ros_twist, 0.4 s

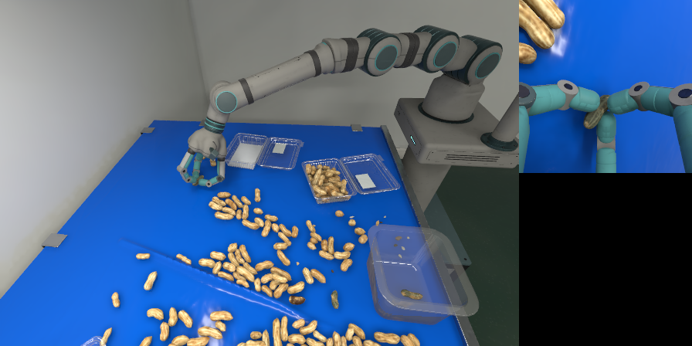R 849 370 831, 35 40 -85, 94 -19 30, 12, tips 0 -18 160, 11 7 159, -15 9 161. Camera 541 916 1384, 14 -73 -67, -99 -14 -5

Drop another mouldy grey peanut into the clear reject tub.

twist: {linear: {x: -0.016, y: -0.004, z: 0.036}, angular: {x: 0.00, y: 0.00, z: 0.00}}
gripper: {position: 0.009}
thumb: {thumb_x: 0.000, thumb_y: 0.000, thumb_z: 0.000}
index: {index_x: -0.005, index_y: -0.003, index_z: -0.004}
middle: {middle_x: 0.000, middle_y: 0.000, middle_z: 0.000}
